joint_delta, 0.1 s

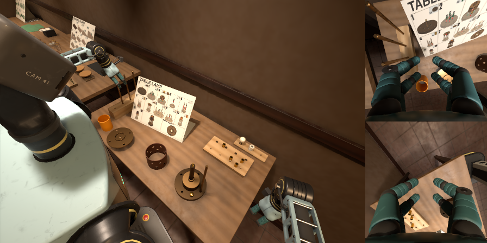R joints 71 63 -85 95 -100 79 50, 480 -327 191, 0 0 -100, -96 29 0, 28, tips 18 -22 131, 19 22 131, -19 22 131, -19 -22 131. L joints 101 115 -99 102 -91 75 -100, 344 592 298, 31 1 -95, 5 -100 1, 22, tips 19 19 131, 19 -19 131, -19 -19 131, -19 18 131. Torso joints 792. Base. Camera 132 -285 857, 42 55 -72, 81 -59 2

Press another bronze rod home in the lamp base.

R499499499498499499500499i500500500m500500500r500501499 L504470496345531498372501t500500500i500499500m500500500r500500500 T501 B500500500
